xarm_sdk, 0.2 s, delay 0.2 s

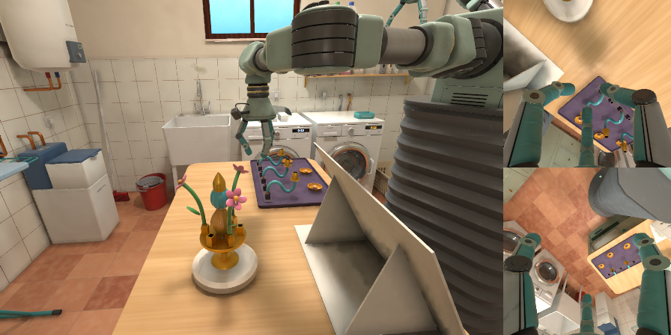R 362 -125 570, 0 0 -100, 0 100 0, 142, tips 0 -82 147, 71 41 147, -71 41 147. L 314 547 229, -7 1 -100, 63 78 -3, 43, tips 0 31 146, 26 -15 145, -25 -14 145. Base. Camera -266 885 452, 82 -44 -38, -48 -88 -2
right.set_servo_cartesian([361.8, -125.4, 570.4, 180.0, -0.2, 179.9])
right.set_gripper_position(850)
right.move_thumb(0.0, -81.8, 146.7)
right.move_index(70.7, 40.7, 146.7)
right.move_middle(-70.7, 40.7, 146.7)
left.set_servo_cartesian([314.5, 547.0, 228.7, -178.2, -3.5, 140.9])
left.set_gripper_position(258)
left.move_thumb(0.0, 30.8, 145.5)
left.move_index(25.6, -14.5, 144.8)
left.move_middle(-24.7, -14.1, 145.0)
base.move(0.0, 0.0, 0.0)

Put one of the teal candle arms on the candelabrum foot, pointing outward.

right.set_servo_cartesian([362.2, -125.6, 570.3, 180.0, -0.2, 179.9])
left.set_servo_cartesian([343.0, 437.2, 188.7, -180.6, -1.5, 150.3])
left.set_gripper_position(218)
left.move_thumb(0.0, 28.8, 145.2)
left.move_index(23.6, -13.4, 145.3)
left.move_middle(-23.7, -13.6, 144.8)
base.move(0.0, -0.1, 0.0)
